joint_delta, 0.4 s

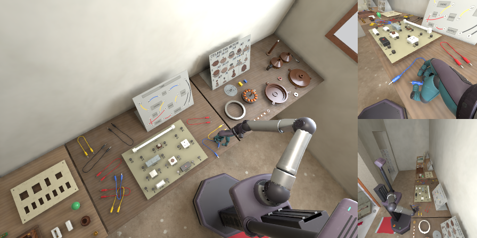R joints 42 68 33 101 22 38 -78, 426 63 24, -49 36 -79, 65 76 -5, 14, tips 17 25 107, 18 65 108, 7 43 74, -9 40 65, -21 39 60. Torso joints 731. Base. Camera 186 567 1323, 36 -20 -91, -30 -95 9

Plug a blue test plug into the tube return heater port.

R500500500500500500500496t501501500i500499500m499500500l500500499
